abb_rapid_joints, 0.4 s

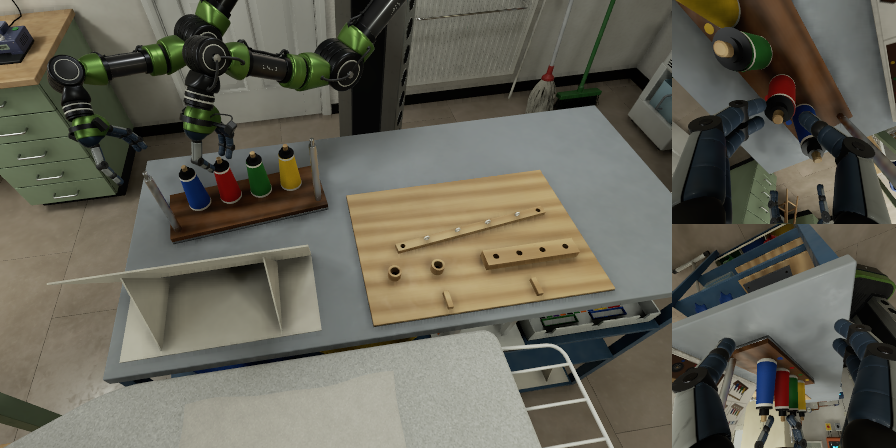R joints 24 48 56 42 -83 151, 715 -378 95, -11 41 -91, -96 -28 -1, 110, tips 0 -65 146, 12 62 147, -12 63 147. L joints -32 46 74 -18 -84 -156, 673 -107 161, 0 2 -100, 100 -6 -1, 37, tips 0 25 145, 12 -28 147, -12 -29 147. Torso joints 597. Base. Camera 1182 448 813, -54 -27 -80, -40 92 -4
T_ROB_R: MoveAbsJ [24.3,47.8,55.9,42.0,-83.4,151.5], vmax, fine, tool0;
T_ROB_R: g_MoveTo 110.1;
T_ROB_R: Set_thumb [0.0,-64.6,146.0];
T_ROB_R: Set_index [11.5,62.3,147.1];
T_ROB_R: Set_middle [-11.5,62.9,146.8];
T_ROB_L: MoveAbsJ [-32.1,46.3,73.8,-18.5,-84.4,-156.0], vmax, fine, tool0;
T_ROB_L: g_MoveTo 36.8;
T_ROB_L: Set_thumb [0.0,25.4,145.4];
T_ROB_L: Set_index [11.5,-27.5,146.8];
T_ROB_L: Set_middle [-11.5,-29.5,147.3];
Set_torso [597.4];
Set_base [0.0,0.0,0.0];

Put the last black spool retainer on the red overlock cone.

T_ROB_R: g_MoveTo 110.3;
T_ROB_R: Set_thumb [0.0,-64.6,146.1];
T_ROB_R: Set_index [11.5,62.7,147.0];
T_ROB_R: Set_middle [-11.5,63.3,146.7];
T_ROB_L: MoveAbsJ [-32.1,47.0,74.2,-18.4,-85.3,-156.3], vmax, fine, tool0;
T_ROB_L: g_MoveTo 32.6;
T_ROB_L: Set_thumb [0.0,25.5,145.3];
T_ROB_L: Set_index [11.5,-24.4,146.8];
T_ROB_L: Set_middle [-11.5,-24.6,146.5];
Set_base [0.0,0.1,0.0];
